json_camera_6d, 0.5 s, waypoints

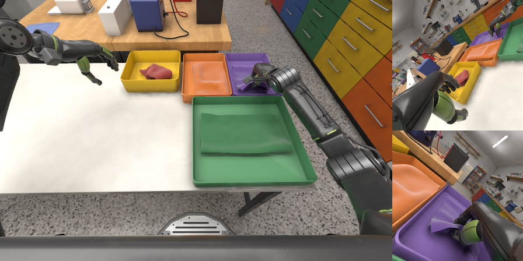R 245 -206 714, -1 25 97, -3 -97 25, 4, tips 14 35 125, 21 53 126, 4 56 125, -12 53 121, -28 58 110. L -291 -183 538, 12 42 90, -58 77 -28, 54, tips 15 -12 124, 21 -81 125, 4 -81 125, -13 -81 122, -27 -84 109. Base. Head 0 55. Camera 504, 0 -57 -82
{"right": {"position": [0.245, -0.206, 0.714], "rotation": [-1.000, 0.024, -0.017, -0.027, -0.968, 0.248], "gripper": 0.004, "thumb": [0.014, 0.035, 0.125], "index": [0.021, 0.053, 0.126], "middle": [0.004, 0.056, 0.125], "ring": [-0.012, 0.053, 0.121], "little": [-0.028, 0.058, 0.110]}, "left": {"position": [-0.291, -0.183, 0.538], "rotation": [0.808, 0.483, -0.338, -0.576, 0.767, -0.282], "gripper": 0.054, "thumb": [0.015, -0.012, 0.124], "index": [0.021, -0.081, 0.125], "middle": [0.004, -0.081, 0.125], "ring": [-0.013, -0.081, 0.122], "little": [-0.027, -0.084, 0.109]}, "base": [0.000, 0.000, 0.000], "head": [-0.001, 0.961]}

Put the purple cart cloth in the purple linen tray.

{"right": {"position": [0.246, -0.203, 0.712], "rotation": [-1.000, 0.023, -0.017, -0.027, -0.952, 0.306], "gripper": 0.021, "thumb": [0.015, 0.029, 0.124], "index": [0.021, 0.065, 0.125], "middle": [0.004, 0.066, 0.125], "ring": [-0.012, 0.066, 0.122], "little": [-0.027, 0.068, 0.109]}, "left": {"position": [-0.291, -0.183, 0.538], "rotation": [0.808, 0.482, -0.338, -0.576, 0.767, -0.282], "gripper": 0.054, "thumb": [0.015, -0.013, 0.124], "index": [0.021, -0.081, 0.125], "middle": [0.004, -0.081, 0.125], "ring": [-0.013, -0.081, 0.122], "little": [-0.027, -0.083, 0.109]}, "base": [0.000, 0.000, 0.000], "head": [-0.002, 0.961]}
